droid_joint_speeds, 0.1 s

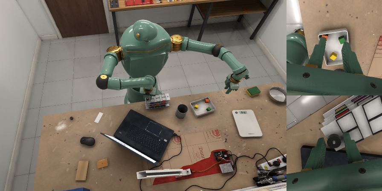R joints 119 25 -105 119 -109 91 -94, 420 -68 883, 1 0 -100, 37 93 0, 34. L joints 107 62 -73 73 139 -139 -44, 553 483 980, 0 0 -100, 95 -30 0, 31. Torso joints 208. Base. Camera 1082 -277 2036, -51 13 -85, 25 97 0

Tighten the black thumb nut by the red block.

[0.15, -0.02, -0.15, 0.01, 0.16, -0.20, -2.06, 0.69, 0.00, 0.00, 0.00, 0.00, 0.00, 0.00, 0.00, 0.72, 0.000, 0.000, 0.000, 0.00]
